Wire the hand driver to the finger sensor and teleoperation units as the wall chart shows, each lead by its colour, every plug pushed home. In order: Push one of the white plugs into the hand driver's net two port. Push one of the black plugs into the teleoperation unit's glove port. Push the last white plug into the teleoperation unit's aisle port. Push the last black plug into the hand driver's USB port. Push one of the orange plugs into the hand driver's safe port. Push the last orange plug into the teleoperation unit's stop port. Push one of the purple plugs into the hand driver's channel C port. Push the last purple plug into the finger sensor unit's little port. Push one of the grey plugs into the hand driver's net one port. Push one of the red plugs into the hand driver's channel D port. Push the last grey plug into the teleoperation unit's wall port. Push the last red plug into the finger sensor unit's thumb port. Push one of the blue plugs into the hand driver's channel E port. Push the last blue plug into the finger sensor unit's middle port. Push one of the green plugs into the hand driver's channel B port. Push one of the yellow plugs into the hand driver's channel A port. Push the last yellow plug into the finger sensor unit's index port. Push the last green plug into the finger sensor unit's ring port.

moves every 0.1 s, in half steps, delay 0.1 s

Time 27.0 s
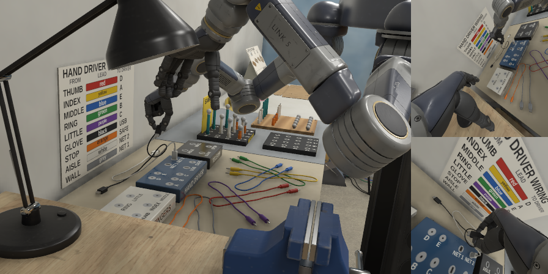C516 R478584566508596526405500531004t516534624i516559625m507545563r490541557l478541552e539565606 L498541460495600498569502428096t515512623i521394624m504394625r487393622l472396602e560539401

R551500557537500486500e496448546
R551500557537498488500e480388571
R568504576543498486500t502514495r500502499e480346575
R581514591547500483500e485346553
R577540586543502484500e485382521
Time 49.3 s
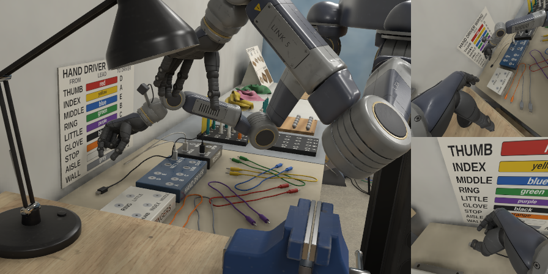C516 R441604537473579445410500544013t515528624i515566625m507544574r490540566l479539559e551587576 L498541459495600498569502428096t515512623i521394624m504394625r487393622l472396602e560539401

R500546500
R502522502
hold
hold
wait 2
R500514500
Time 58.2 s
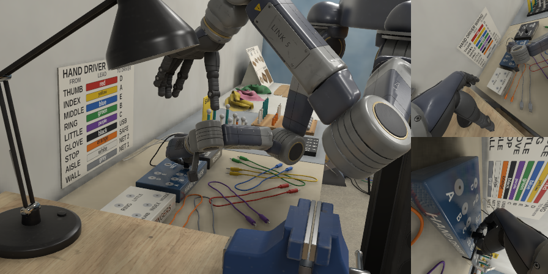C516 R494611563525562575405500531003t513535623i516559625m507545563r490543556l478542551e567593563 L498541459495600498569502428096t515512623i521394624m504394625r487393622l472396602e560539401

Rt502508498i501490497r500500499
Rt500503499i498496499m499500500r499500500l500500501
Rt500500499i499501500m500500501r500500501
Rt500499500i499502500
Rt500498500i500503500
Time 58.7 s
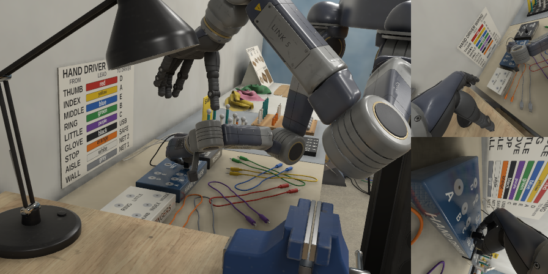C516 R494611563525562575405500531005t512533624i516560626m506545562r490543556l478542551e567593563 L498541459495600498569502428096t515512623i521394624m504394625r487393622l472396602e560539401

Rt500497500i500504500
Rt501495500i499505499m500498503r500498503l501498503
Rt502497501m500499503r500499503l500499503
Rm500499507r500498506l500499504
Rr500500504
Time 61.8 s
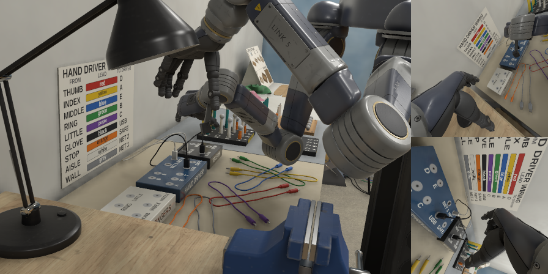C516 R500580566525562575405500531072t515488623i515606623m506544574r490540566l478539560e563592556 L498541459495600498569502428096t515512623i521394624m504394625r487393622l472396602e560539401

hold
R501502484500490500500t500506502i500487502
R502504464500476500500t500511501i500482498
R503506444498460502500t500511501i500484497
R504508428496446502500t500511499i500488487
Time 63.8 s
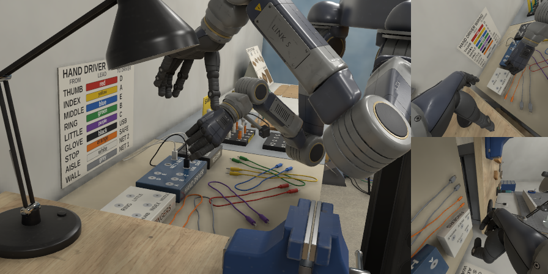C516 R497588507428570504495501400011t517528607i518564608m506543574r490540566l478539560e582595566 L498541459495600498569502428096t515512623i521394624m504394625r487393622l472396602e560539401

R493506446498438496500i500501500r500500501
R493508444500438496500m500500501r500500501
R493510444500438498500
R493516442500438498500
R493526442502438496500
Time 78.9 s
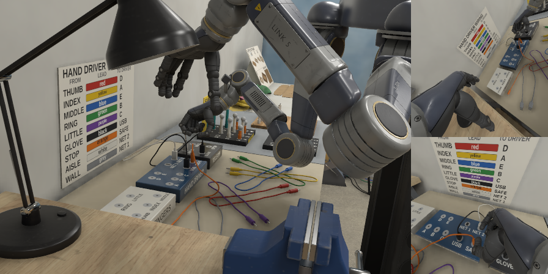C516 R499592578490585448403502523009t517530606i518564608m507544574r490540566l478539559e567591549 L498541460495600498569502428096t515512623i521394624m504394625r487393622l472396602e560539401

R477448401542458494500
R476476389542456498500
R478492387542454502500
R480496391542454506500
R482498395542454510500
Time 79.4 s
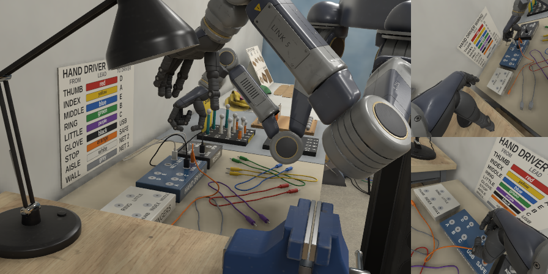C516 R493586550505599487402502482010t517530606i518564608m507544574r490541566l478539559e565590545 L498541459495600498569502428096t515512623i521394624m504394625r487393622l472396602e560539401

R483500399541454514500e511496483
R483500399539454518500
R485500401537454520500
R487500403535454524500
R489502405533454528500
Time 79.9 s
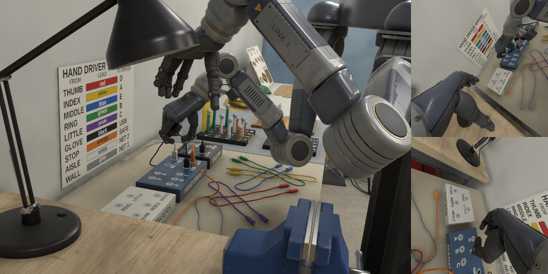C516 R487586523484596524419501441010t517530606i518564608m507544574r490541566l478539559e567589542 L498541459495600498569502428096t515512623i521394624m504394625r487393622l472396602e560539401

R489502405530454530500
R489502403528454532500
R487506401526454535500
R487512401522454537500
R489538411518454539500
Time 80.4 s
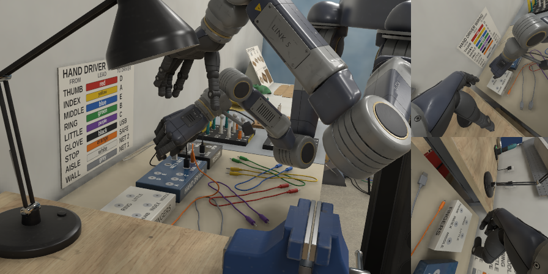C516 R482587496444576532452501412010t517530606i518564608m507544574r490541566l478539559e570590543 L498541459495600498569502428096t515512623i521394624m504394625r487393622l472396602e560539401

R492576429514454541500
R494602456508462532500
R497610482503476522500
R498590494499488512500
R500560498
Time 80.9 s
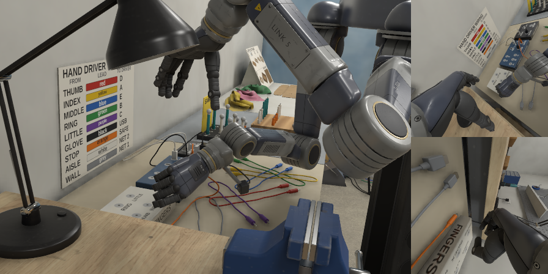C516 R479610483419556518479500402010t517530606i518564608m507544574r490541566l478539559e577594555 L498541460495600498569502428096t515512623i521394624m504394625r487393622l472396602e560539401

R500530502
R502510504
hold
hold
hold
hold
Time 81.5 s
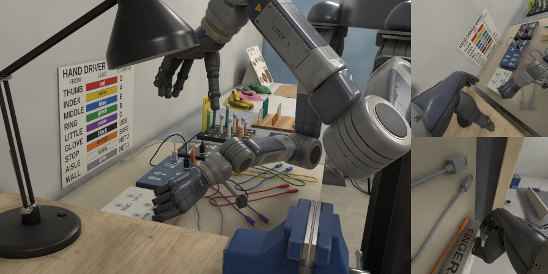C516 R479614483419556517479500402010t517530606i518564608m507544574r490541566l478539559e578594555 L498541459495600498569502428096t515512623i521394624m504394625r487393622l472396602e560539401

R500506502t500505500i500495500
R500514502
R502522502500500500500
R502530500i501495500
R500536502i501495500
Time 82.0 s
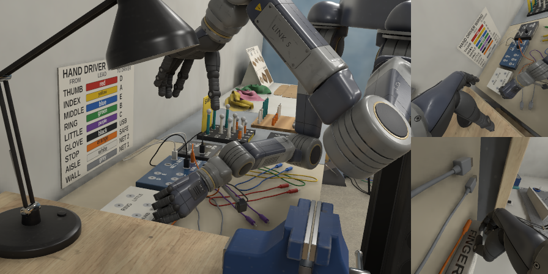C516 R480618483419556517479500402002t517535606i518560608m507544574r490541566l478539559e578594556 L498541459495600498569502428096t515512623i521394624m504394625r487393622l472396602e560539401

R498530500500500500500t500501500
R500520502t500502500i500495500
R500512504t500502501i500495500
Rt500502501
Rt500502501
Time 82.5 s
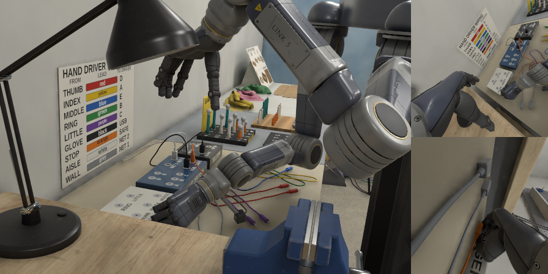C516 R479624482419556517479500402000t518538606i519552608m507544575r490541566l478539559e578594556 L498541459495600498569502428096t515512623i521394624m504394625r487393622l472396602e560539401

Rt499503501
Rt499504500
R500502502t499504500
R500504502t500501499i501497499m500500499
R502506502t500503498i501495497m500500497r500500498l501501498
R508508500500504498500t501505497i502493496r500500497
R518508501502512498500i501493496m500500497l501501497e511500491
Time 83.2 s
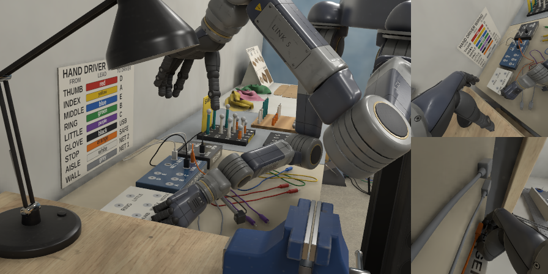C516 R479624482419556517479499402000t518540606i519551608m507544573r490541565l479539558e578594556 L498541459495600498569502428096t515512623i521394624m504394625r487393622l472396602e560539401

R530508500502518498500t501506497m500500497r500500497
R536510498502520498500m500500497r500500497l500500498
R534508498500522500500m500500497l500500498
R532508498500522500500m500500497r500500497l500500498
R528508500500518500500m500500497l500501498
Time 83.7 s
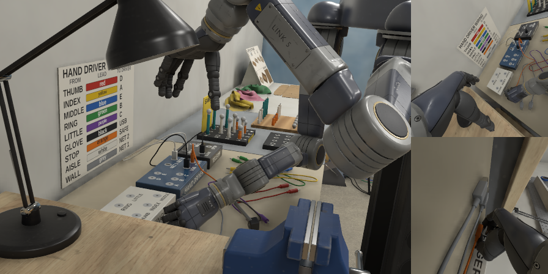C516 R487624482424556533460500408000t518540606i519550607m507544568r490540560l479540555e580594553 L498541459495600498569502428096t515512623i521394624m504394625r487393622l472396602e560539401

R524506499502512500500m500500497r500501497l500501498
R514496501502504498500m500500497l500501498
R504482504500492498500m500500497r500501498l500501498
R498456506500472500500m500501498
R498440504500456500500r499501499
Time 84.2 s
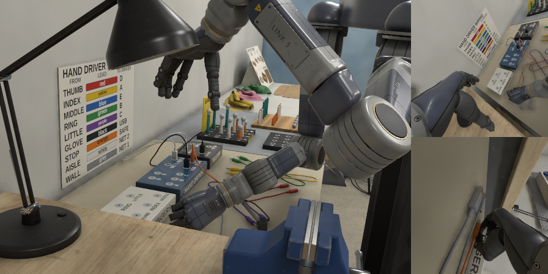C516 R489622482424557533461501408000t518540606i519550607m507544564r490542557l478541552e581594553 L498541459495600498569502428096t515512623i521394624m504394625r487393622l472396602e560539401

R500454502498466502500r499501499
R502480502
Rr500501499
hold
R500500502500498500500
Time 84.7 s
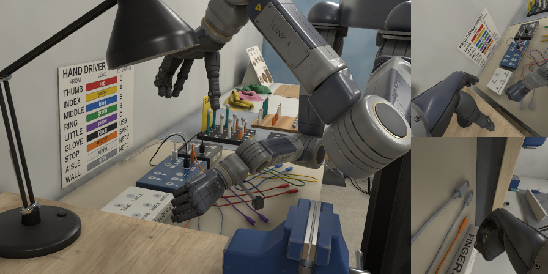C516 R489614481419556517479500402000t518540606i519550607m507545563r490543556l478542551e582595558 L498541459495600498569502428096t515512623i521394624m504394625r487393622l472396602e560539401

R504498502500490498500t501503498i501498498m500500502r500500502l501499501
R508498504500482498500t500497499i499505499m500497504r500497503l501499504
R510498507500470496500t500492501i499511500m500497508r500498508l500499505
R510500509500460494500t500492502m499499508r500499505l500499504
R508498508500454492500t500494501i499507501m499500504r500500503
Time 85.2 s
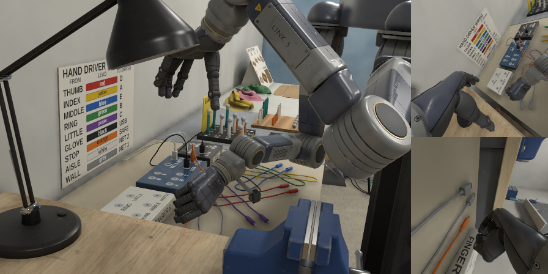C516 R490614481419558503497501400000t518536606i519558607m507542569r490540561l478540555e583595561 L498541459495600498569502428096t515512623i521394624m504394625r487393622l472396602e560539401

R506498508500450492500m500501504r500500502l500500502
R506498506500446492500r500500502l500500502
R506498506502444492500r500500502
R504496504502442492500r500500502
R504498504502440492500l501499501
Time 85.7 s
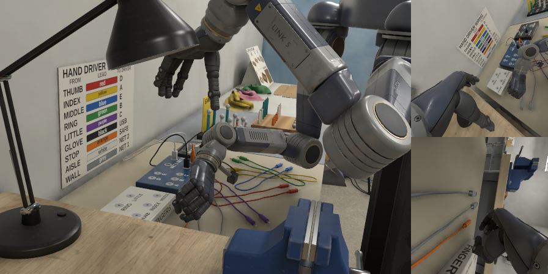C516 R492614482434565463550501413006t518532607i518562608m507543574r490540565l478540558e576595558 L498541459495600498569502428096t515512623i521394624m504394625r487393622l472396602e560539401

R504498506504440492500
R504498506506440492500e424474458
R504498504508440492500
R504498504508442494500
R504498504508444496500
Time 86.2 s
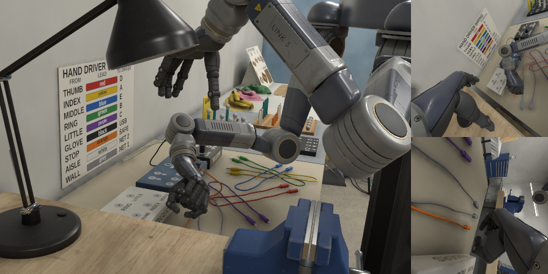C516 R494614481463570439586500449006t518532607i518562608m507543574r490540566l479539559e560590550 L498541459495600498569502428096t515512623i521394624m504394625r487393622l472396602e560539401

R506498502508446496500
R506498504508454496500
R506498504506470498500
R508498502504484498500
R506498502502494500500
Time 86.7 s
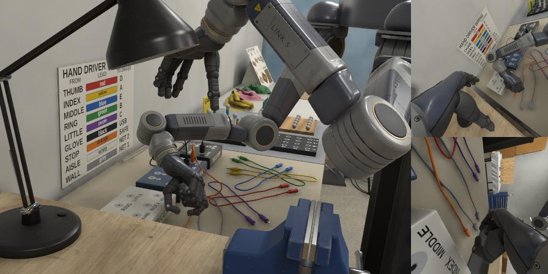C516 R496614482491574433599500487006t518532607i518562608m507543574r490540566l479539559e543579545 L498541459495600498569502428096t515512623i521394624m504394625r487393622l472396602e560539401

hold
hold
R502514494
R503530488
R501540484
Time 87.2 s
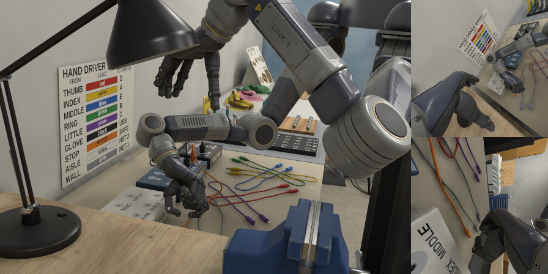C516 R496618480492574434599500488006t518532607i518562608m507543574r490540566l479539559e542578544 L498541459495600498569502428096t515512623i521394624m504394625r487393622l472396602e560539401

R501544484
R501534490500500498500
R502522496
hold
R504504502500500502500
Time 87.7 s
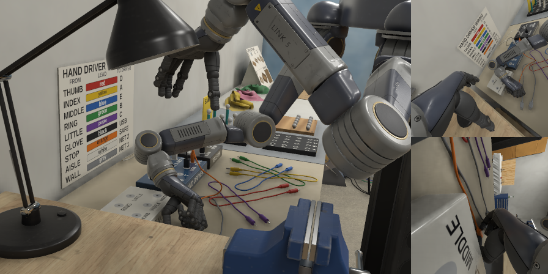C516 R496625477493574434599499488006t517532606i518562607m507543574r490540566l479539559e540576543 L498541459495600498569502428096t515512623i521394624m504394625r487393622l472396602e560539401

hold
hold
Rt500505500i500496500
hold
hold
Rt501500501i501496501
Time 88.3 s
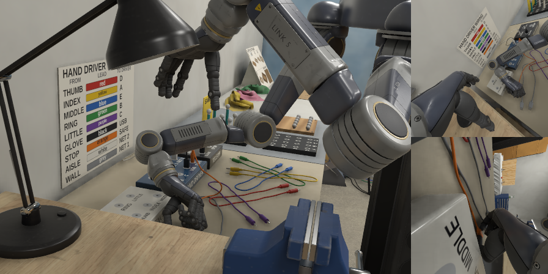C516 R496625477492574433599500488001t517536606i518560607m507543574r490540566l479539559e540576543 L498541459495600498569502428096t515512623i521394624m504394625r487393622l472396602e560539401

Rt501500499i500497499m500501499r500500499
Rt501505497i501494497m500500497r500500497l500500498
Rt502509495i502491495
R500494504m500500497r500500497l501500497
R502476506t502510495i502491496m500500497r500500497
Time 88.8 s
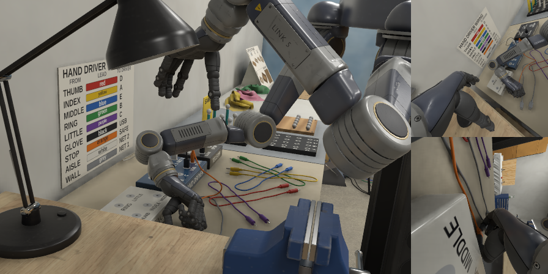C516 R496625477492574434599500488000t517536606i519558607m507543571r490540563l479539557e540577543 L498541459495600498569502428096t515512623i521394624m504394625r487393622l472396602e560539401

R504444508500502500500t501508496i501492497m500500497l501501498
R505410512500504500500t500505498i500495498m500500497r500500497l500500498
R505390514506518498500t500504498i500496498m500500497l500500498
R507386512516538495500t500505497i500495497m500500497r500500497l500500498
R509392517521552491500t501507496i501494496m500500497l500501498
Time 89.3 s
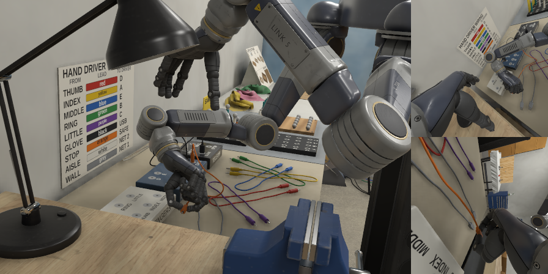C516 R496604480486577438597500478000t518536606i519558608m507543567r490540560l479539554e544580543 L498541459495600498569502428096t515512623i521394624m504394625r487393622l472396602e560539401

R508402528523556489500t501508496i502493496m500500497r500501498l500501498
R510424547521556487500t501509495i502492495m500501498e514506493
R511450565519556485500t501510495i502491495r500501499l500501499
R512474575517556483500m500501499r499501499l500501499
R510488579517558483500i501490495
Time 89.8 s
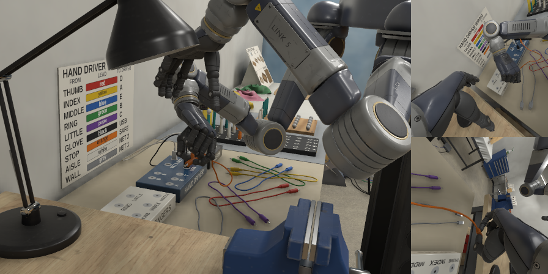C516 R498585491470588464576500435000t518536606i519558607m507544563r490541557l479541552e548582543 L498541459495600498569502428096t515512623i521394624m504394625r487393622l472396602e560539401

R510496579515558481500t501510495r500501499e514518529
R510498579511556479500e508516544
R508498577509556476500e503514554
R508498575507556476500e503512556
R508500575505556476500e505510556
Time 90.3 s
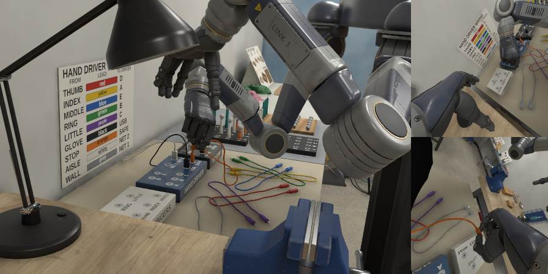C516 R500583513476597492530499405001t517536606i519558608m507545563r490542556l478541551e552587553 L498541459495600498569502428096t515512623i521394624m504394625r487393622l472396602e560539401

R506500576501556476500e507508554
R506498576499554476500t501509495i501491495r499501499e509508553
R506498574497554476500t501505498i501494497e511506551
R506498574495556476500t501504498i501495497e516506545
R508500577491556477500e520506539
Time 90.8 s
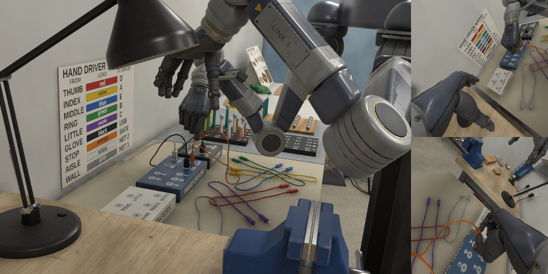C516 R502584534498600500477499403001t517536606i518558608m507545563r490543556l478541551e555589568 L498541459495600498569502428096t515512623i521394624m504394625r487393622l472396602e560539401

R508500579489556479500e524508535
R508500579487556479500e526506529
R508500579485556481500e527506521
R508500581485556483500e527506513
R510500581483556485500e526506507
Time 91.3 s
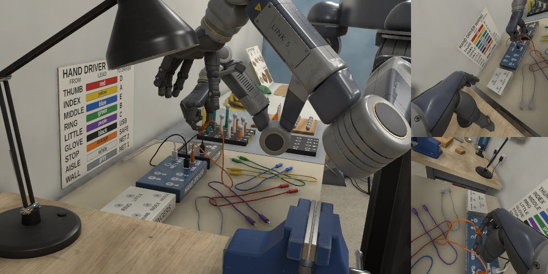C516 R504584558515597482426499433001t518535606i519558608m507545563r490543556l478541551e564592577 L498541460495600498569502428096t515512623i521394624m504394625r487393622l472396602e560539401

R512500583481556487500
R513500585479554489500
R513502585478554493500
R513502587478556495500t501505497
R515500589478556497500
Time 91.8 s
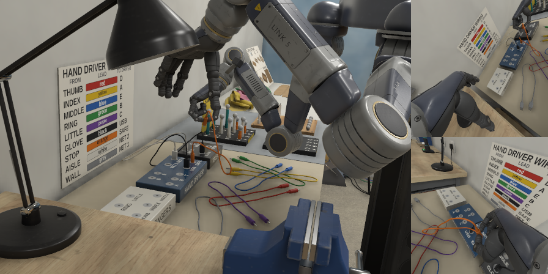C516 R507584578510590458403499476001t518535606i519558608m507545563r490543556l478541551e569593577 L498541460495600498569502428096t515512623i521394624m504394625r487393622l472396602e560539401

R517502591478556499500t500506497i501495497
R517502593478556503500t500505498i501496498
R519504597478556505500t500506497i501495497
R521510601478556507500t501507497i501493497
R517534593482546507500t501508496i501492496
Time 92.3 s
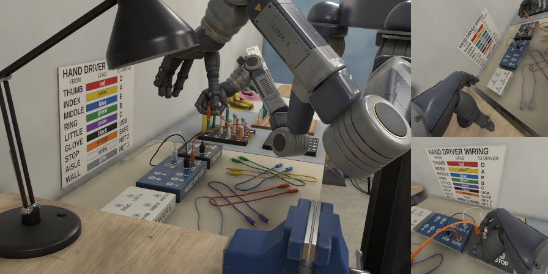C516 R510584606477577440407500535001t517535606i519558607m507545563r490543556l478541551e574594576 L498541460495600498569502428096t515512623i521394624m504394625r487393622l472396602e560539401

R512572573490530505500t501509495i501491495
R508594546496514504500t501511495
R505596518500506502500i502490494
R502578502
R502550496
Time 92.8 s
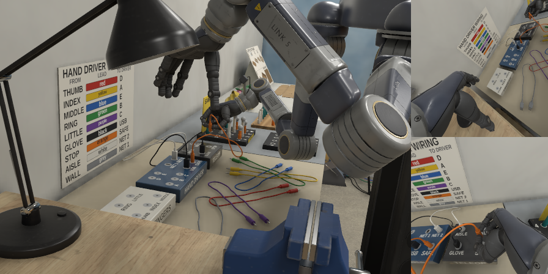C516 R511603620462570440416500554001t517535606i518558608m507545563r490543556l478541551e578595571 L498541460495600498569502428096t515512623i521394624m504394625r487393622l472396602e560539401

R502526498
Rt502509495i502491495
Rt501506497i501494497
Rt501505497i501495497
hold
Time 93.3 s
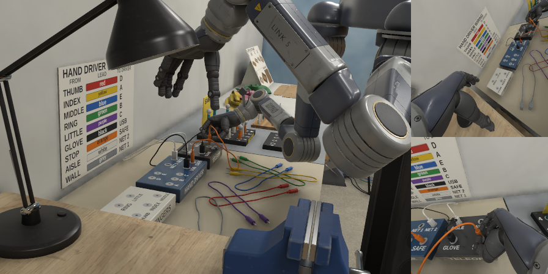C516 R512610620462571440416500554001t517535607i518558608m507545563r490543556l478541551e580595569 L498541460495600498569502428096t515512623i521394624m504394625r487393622l472396602e560539401

hold
Rt500505498
R500500498
hold
hold
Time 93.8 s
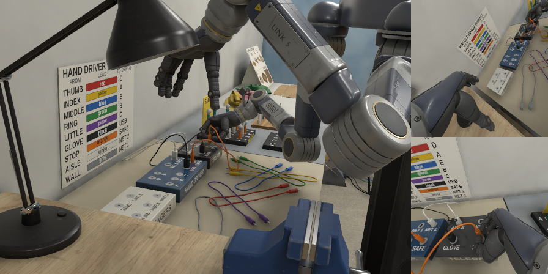C516 R511610620462571440416500554001t517535606i518558608m507545563r490543556l478541551e580595569 L498541460495600498569502428096t515512623i521394624m504394625r487393622l472396602e560539401

hold
R502502500494500498500
R502504500490500497500
R502506502
R502506502498500500500
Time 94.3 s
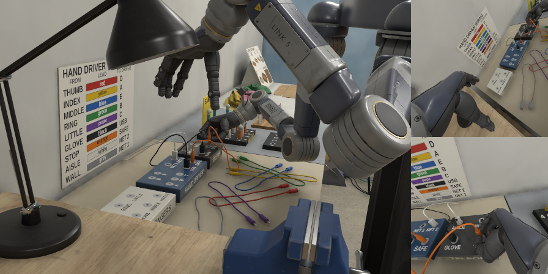C516 R511611619463569437416503553001t517535606i518558608m507545563r490543556l478541551e579595570 L498541460495600498569502428096t515512623i521394624m504394625r487393622l472396602e560539401

R502506500
R502504500
R502506500
R502506500t501506497
Rt501507497i501494497
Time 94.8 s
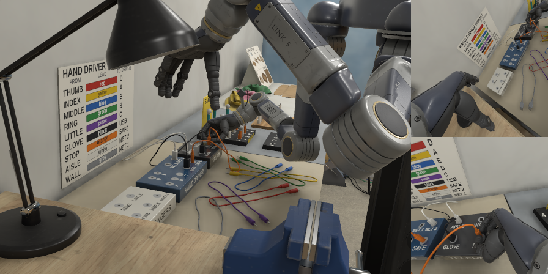C516 R511612620463568437416503553001t517535606i518558607m507545563r490543556l478541551e579595570 L498541460495600498569502428096t515512623i521394624m504394625r487393622l472396602e560539401

Rt501508496i502493496
Rt501509495i502492496
Rt501510494i502491495
Rt501511495i501490495
Rt501511494i501490494
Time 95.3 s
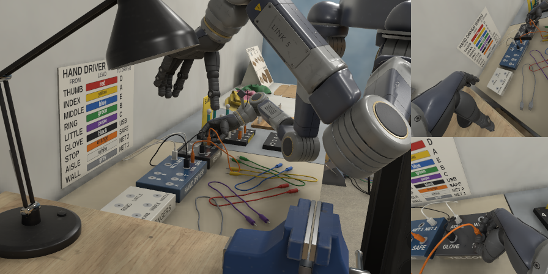C516 R511613620463568437416504553001t518536606i520558607m507545563r490543556l478541551e580595569 L498541460495600498569502428096t515512623i521394624m504394625r487393622l472396602e560539401

R502502502504500496500t501517490i502485490
R502500502512500493500t502519489i503483489
R504500504517498491500
R504500504517498489500
R504504504513500491500t502519488
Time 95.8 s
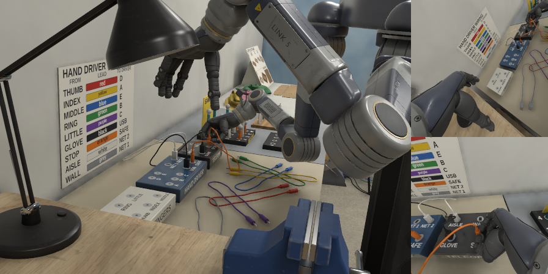C516 R512613620468577445415503553000t518536607i518557607m507545563r490543556l478541551e580595569 L498541459495600498569502428096t515512623i521394624m504394625r487393622l472396602e560539401

R504508502
R502512500
R502514500
R502516500
R502518500
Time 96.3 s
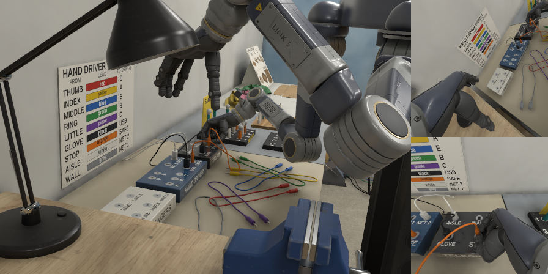C516 R512614621469579447416503554000t518536606i519557607m507545563r490543556l478541551e580595569 L498541459495600498569502428096t515512623i521394624m504394625r487393622l472396602e560539401

R502518498
R502518498
hold
hold
hold
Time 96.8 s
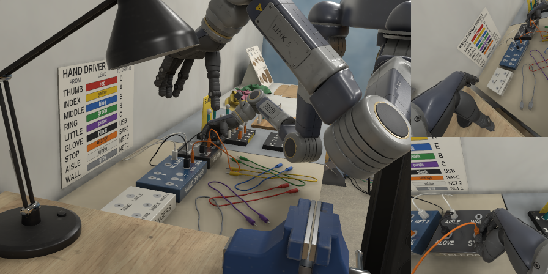C516 R512615621469579447416503554000t519536606i519557606m507545563r490543556l478541551e581595568 L498541459495600498569502428096t515512623i521394624m504394625r487393622l472396602e560539401

R500506498
R500502498
R500498498
R500494498
hold
hold
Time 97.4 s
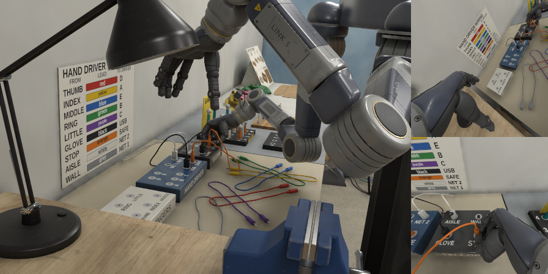C516 R512615621470579447416504554000t518536607i519557607m507545563r490543556l478541551e580595568 L498541460495600498569502428096t515512623i521394624m504394625r487393622l472396602e560539401

R500496498t501515491i503487493
R502496500t500505497i501495498
R508478508t500499500i500501500
R513454521t501497500i500502500
R515416525t501495500i500504499
R515388521t500494500i499506500m500499505r500499502l501498502
